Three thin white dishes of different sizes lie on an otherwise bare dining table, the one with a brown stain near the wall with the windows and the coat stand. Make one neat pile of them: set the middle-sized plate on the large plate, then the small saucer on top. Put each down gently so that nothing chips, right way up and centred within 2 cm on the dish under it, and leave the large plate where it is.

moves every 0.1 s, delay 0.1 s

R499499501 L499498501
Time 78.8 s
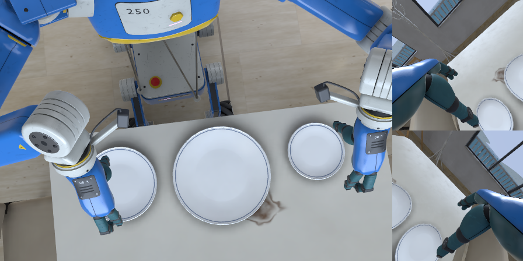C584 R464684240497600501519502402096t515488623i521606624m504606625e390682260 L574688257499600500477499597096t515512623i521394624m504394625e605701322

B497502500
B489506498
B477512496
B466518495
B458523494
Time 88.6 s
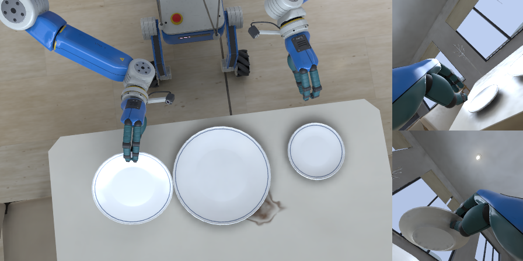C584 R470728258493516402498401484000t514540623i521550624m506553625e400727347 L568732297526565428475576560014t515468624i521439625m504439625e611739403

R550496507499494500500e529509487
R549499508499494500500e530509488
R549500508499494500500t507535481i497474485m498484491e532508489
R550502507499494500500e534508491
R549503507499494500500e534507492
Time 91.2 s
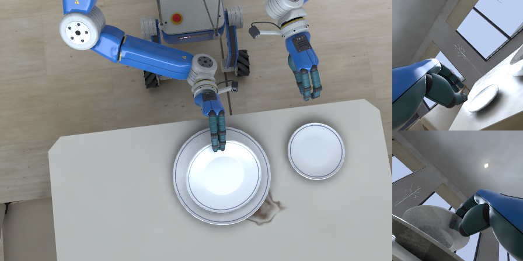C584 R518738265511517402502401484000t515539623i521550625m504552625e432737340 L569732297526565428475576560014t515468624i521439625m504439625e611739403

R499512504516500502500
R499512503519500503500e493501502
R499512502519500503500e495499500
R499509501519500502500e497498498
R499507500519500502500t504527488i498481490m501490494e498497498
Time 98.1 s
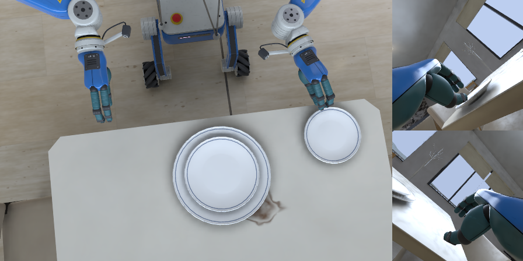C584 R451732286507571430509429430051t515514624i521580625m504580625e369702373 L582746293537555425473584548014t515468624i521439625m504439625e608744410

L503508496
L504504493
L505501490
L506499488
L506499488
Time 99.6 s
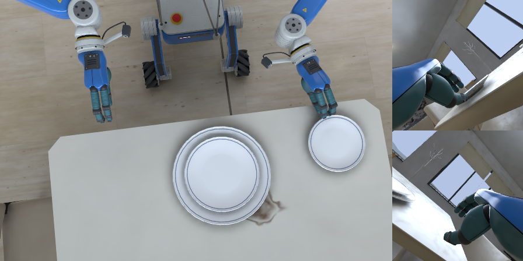C584 R451732286507571430509429430051t515514624i521580625m504580625e369702373 L584750288536554424473584547014t515468624i521439625m504439625e607744408

hold
L500499501
L500500501
L500502501501500500500
L500504501
L500505501
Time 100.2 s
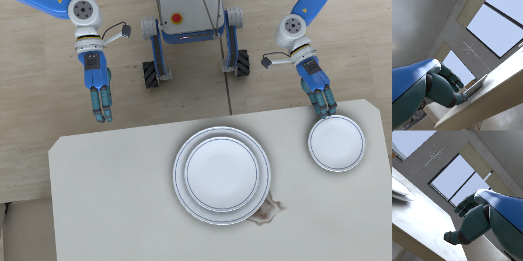C584 R451732286507571430509429430051t515514624i521580625m504580625e369702373 L584750288536555425473583548014t515468624i521439625m504439625e607744407

L500505501
L500505501
L500498501
Lt500503501
Lt500504501
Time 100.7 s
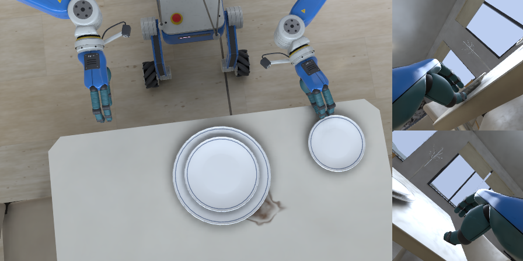C584 R451732286507571430509429430051t515514624i521580625m504580625e369702373 L584752288536555425473583548012t515466624i521439625m504439625e607744408

hold
hold
hold
L510500480
L518500463
L516500467
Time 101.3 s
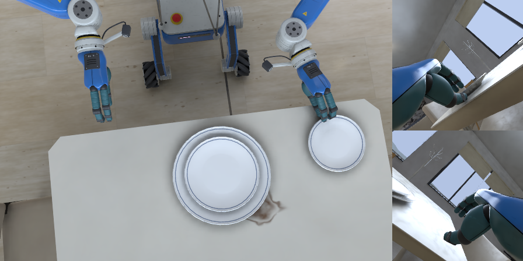C584 R451732286507571429509429430051t515514624i521580625m504580625e369702373 L586751284536555425473583548014t515467624i521439625m504439625e607744406

L508500485
Lt500503500
Lt500503501
hold
L500500501i500504500m500505500
L500501502t500502500
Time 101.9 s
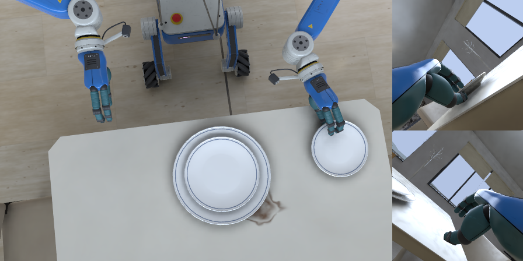C584 R451732286507571430509429430051t515514624i521580625m504580625e369702373 L589751277536555425473583548013t515467624i521439625m504439625e606744400

Li500505500m500505500
L500499501t500502500i500505500m500505500e502498499
L500496501496500498500i500505500m500505500e500499499
L500494502489500495500i500505500m500505500e496504501
L500492502483500492500t500492498i500505498m500502499e493507501
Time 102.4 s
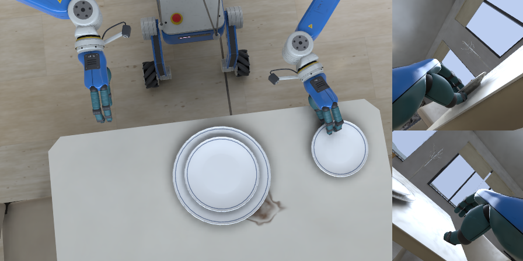C584 R451732286507571430509429430051t515514624i521580625m504580625e369702373 L589751278537554424473584547006t516467624i521446626m504447625e606743400

L500489502481500491500t502476491i499513493m500505496e493506498
L499488501482500491500t504464482i498520487m501509493e494503495
L500490500485500493500t505465480i498522486m501510493
L500491500488500495500t505466481i498524486m501512493
L501492500490500495500t505468482
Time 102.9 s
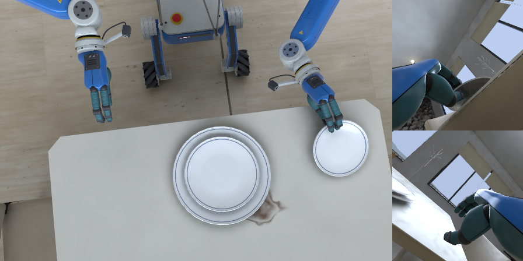C584 R451732286507571430509429430051t515514624i521580625m504580625e369702373 L589747277542526413486597521000t516460622i521449624m506449624e604745400

L499486500492500496500t505468483
L495478499i498526485
L485472498498502499500
L470471496499504500500
L459476493499506500500
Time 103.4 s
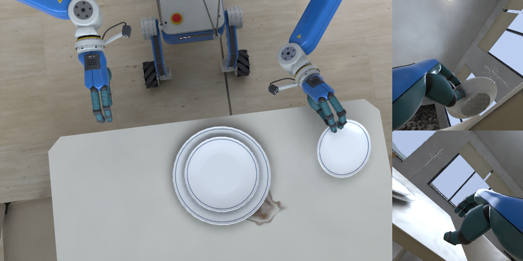C584 R451732286507571430509429430051t515514624i521580625m504580625e369702373 L587739276543514411491599511000t515460622i521449625m502449624e603745397

L452484491500507500500
L451491491500507500500e484505481
L450494491500507500500e482504480
L450496491499507500500
L449498491499507499500t504469483i498527484
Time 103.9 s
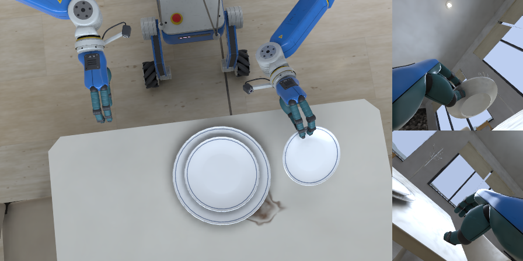C584 R451732286507571430509429430051t515514624i521580625m504580625e369702373 L564732271533514407492599512000t516460622i521449625m502449624e596747389

L450500492500508499500
L451500492500508500500
L451501491500507500500
L450503491500507500500
L454504491500507500500
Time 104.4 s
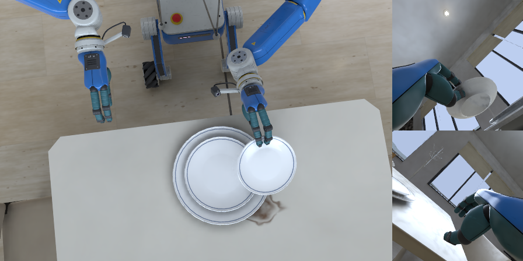C584 R451732286507571430509429430051t515514624i521580625m504580625e369702373 L539733266521514403494599513000t515460622i520449625m502449624e584750380

L460504493500506500500
L468503494499504500500
L477502497t503469483i498527483m503513492
L486501498
hold
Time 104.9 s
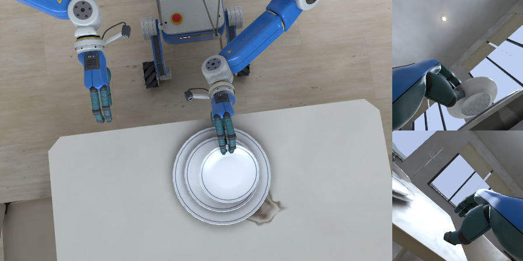C584 R451732286507571430509429430051t515514624i521580625m504580625e369702373 L520735262514513402495599513000t515460622i521449625m503449624e573750372

Lt503469484m499513493
hold
hold
hold
hold
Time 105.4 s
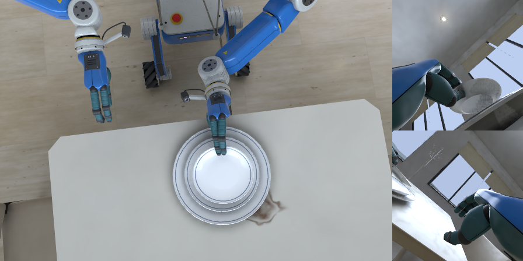C584 R451732286507571430509429430051t515514624i521580625m504580625e369702373 L518735261513514402495599513000t515460622i521450624m509448625e571750372

L501498502
hold
Lt505469483i497525484m496514491
L501498501
hold
hold
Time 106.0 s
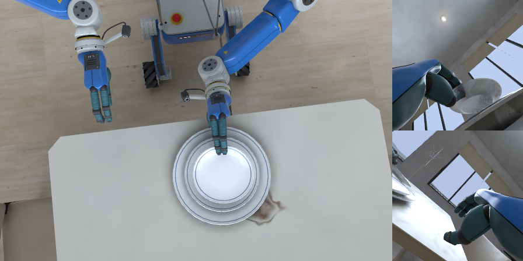C584 R451732286507571430509429430051t515514624i521580625m504580625e369702373 L518735262513514402495599513000t515460622i521450624m507448625e571750372

L501505502500500500500
L501511502
L500514502t506470484m499515490
L500512501500500501500
L500510503503500501500e501501501
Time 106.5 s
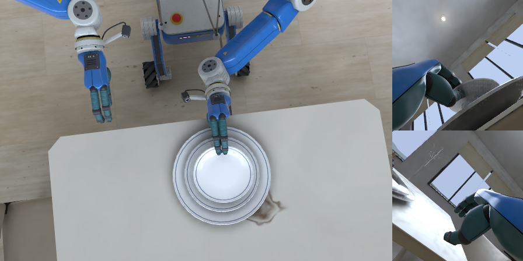C584 R451732286507571430509429430051t515514624i521580625m504580625e369702373 L518739262513514402495599513000t515460622i521450624m506448625e571750372

L501510504506500501500
L501506503512500501500
L501504501516500502500
L501501500519500503500
L501500499519500503500
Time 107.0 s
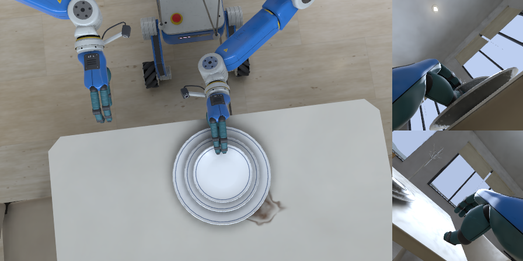C584 R451732286507571430509429430051t515514624i521580625m504580625e369702373 L518745263513528405493596528000t515460622i521450624m506449624e571752375

L501500499519500502500t506468483
L501499499519500502500t504475489i498519490m499510495
L501496498517500502500t501491497i499506498m500503499
L501494498514500502500t500500499i500498500m501498500
L501495498513500502500t500501499i501496500m503496500
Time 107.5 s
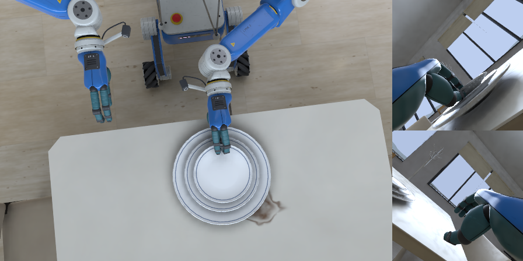C584 R451732286507571430509429430051t515514624i521580625m504580625e369702373 L518746263511557419489582556000t515463624i521451624m503451623e569753376

L501498498512500502500t500503499i501494500m501494500
L500498499508500501500
Le502496495
hold
hold
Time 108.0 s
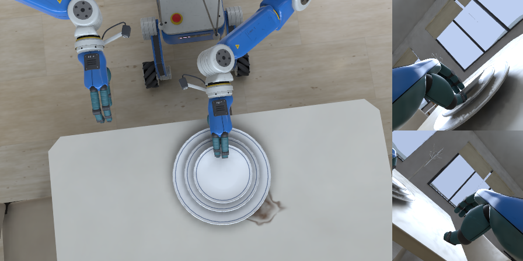C584 R451732286507571430509429430051t515514624i521580625m504580625e369702373 L518746262510570429487571569008t515468623i522445624m506444623e568751372

hold
L500499503
L500500505t500499499
L500500507
L500499506t500499500
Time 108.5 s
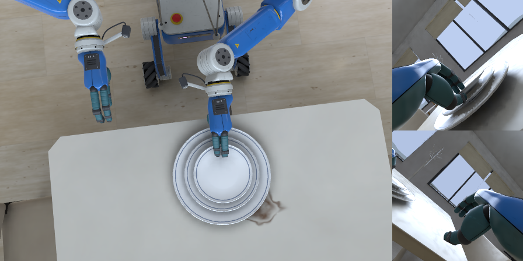C584 R451732286507571430509429430051t515514624i521580625m504580625e369702373 L518746263510570429487572569008t515467622i522444624m506444623e569751372

L501498506
L501497506
L500497506
L500497506
L500498506t501500499
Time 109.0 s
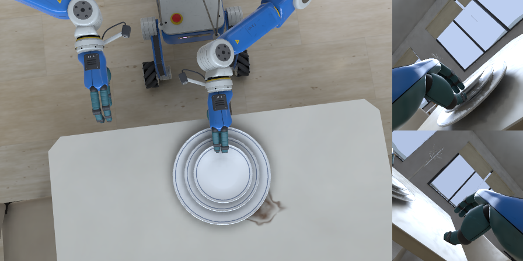C584 R451732286507571430509429430051t515514624i521580625m504580625e369702373 L518746266510570429487572569007t515466622i522444624m506444623e569752374

L500497507
L499496508t500501500i500499500m500498500
L499494510t499500502i500498501m500497501
L499490512t499501502i500496501m499496501
L499485516t500508502i500489501m499490501
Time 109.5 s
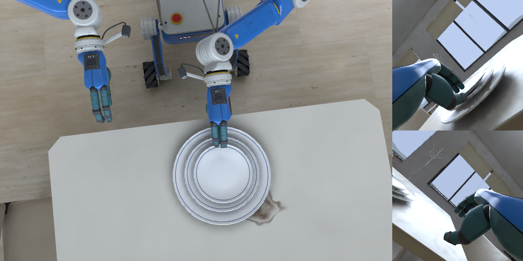C584 R451732286507571430509429430051t515514624i521580625m504580625e369702373 L517744269510570429487572569009t515466623i522443624m506442624e569752376

L499478522t500519501i499479501m499482501
L498474527m499482501e503501503
L497469532
L497468534i500496500
L497470532
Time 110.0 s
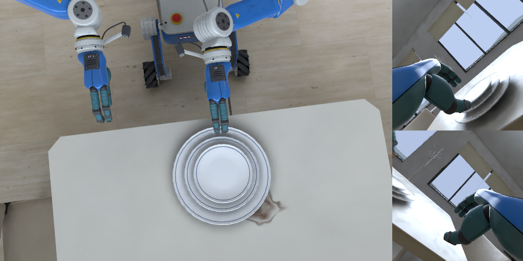C584 R451732286507571430509429430051t515514624i521580625m504580625e369702373 L516733281510570429487572568048t515484624i521422626m504422625e570753378

L497475526
L498481519500500500500
L499487513
L500492507
L501496503
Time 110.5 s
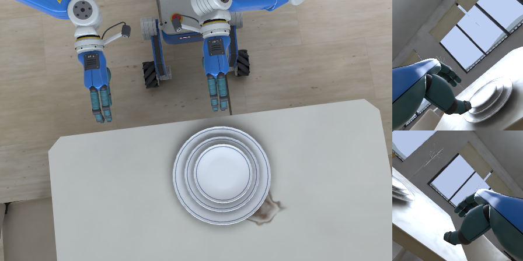C584 R451732286507571430509429430051t515514624i521580625m504580625e369702373 L514723291509570429487572569050t515485624i521421626m504421625e568754378

hold
hold
hold
hold
hold
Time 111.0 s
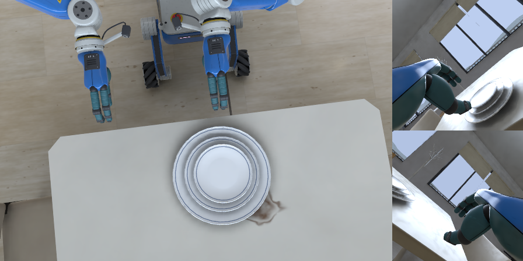C584 R451732286507571430509429430051t515514624i521580625m504580625e369702373 L514723292510570429487572569050t515485624i521421626m504421625e567754378

hold
hold
hold
hold
hold
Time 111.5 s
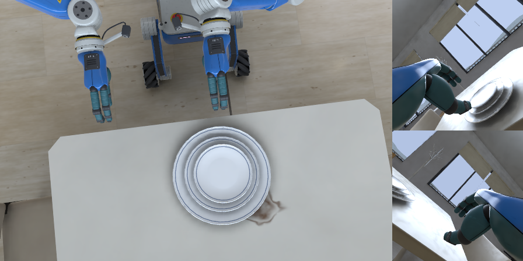C584 R451732286507571430509429430051t515514624i521580625m504580625e369702373 L514723292510570429487572569050t515485624i521421626m504421625e567754378

done
